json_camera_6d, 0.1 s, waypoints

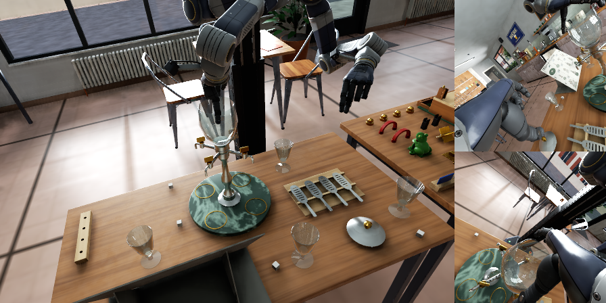R -39 -119 781, 10 79 61, -20 -58 79, 96, tips 15 -28 114, 21 121 114, 4 122 115, -13 122 112, -29 119 91. L 354 -130 826, -18 96 21, 52 -9 85, 48, tips 15 -4 124, 15 -89 125, 6 -43 74, -10 -40 66, -21 -39 59. Base. Camera 765, -10 -79 -61
{"right": {"position": [-0.039, -0.119, 0.781], "rotation": [-0.974, 0.203, -0.096, -0.199, -0.582, 0.788], "gripper": 0.096, "thumb": [0.015, -0.028, 0.114], "index": [0.021, 0.121, 0.114], "middle": [0.004, 0.122, 0.115], "ring": [-0.013, 0.122, 0.112], "little": [-0.029, 0.119, 0.091]}, "left": {"position": [0.354, -0.130, 0.826], "rotation": [-0.837, -0.261, 0.480, 0.516, -0.085, 0.853], "gripper": 0.048, "thumb": [0.015, -0.004, 0.124], "index": [0.015, -0.089, 0.125], "middle": [0.006, -0.043, 0.074], "ring": [-0.010, -0.040, 0.066], "little": [-0.021, -0.039, 0.059]}, "base": [0.000, 0.000, 0.000]}

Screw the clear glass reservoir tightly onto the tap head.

{"right": {"position": [-0.036, -0.117, 0.776], "rotation": [-0.612, 0.527, -0.589, -0.785, -0.314, 0.534], "gripper": 0.096, "thumb": [0.015, -0.028, 0.114], "index": [0.021, 0.121, 0.114], "middle": [0.004, 0.122, 0.116], "ring": [-0.013, 0.123, 0.111], "little": [-0.028, 0.119, 0.091]}, "left": {"position": [0.355, -0.130, 0.826], "rotation": [-0.837, -0.260, 0.481, 0.516, -0.085, 0.852], "gripper": 0.047, "thumb": [0.015, -0.004, 0.124], "index": [0.014, -0.090, 0.125], "middle": [0.006, -0.043, 0.074], "ring": [-0.010, -0.040, 0.065], "little": [-0.021, -0.039, 0.059]}, "base": [0.001, 0.000, 0.000]}
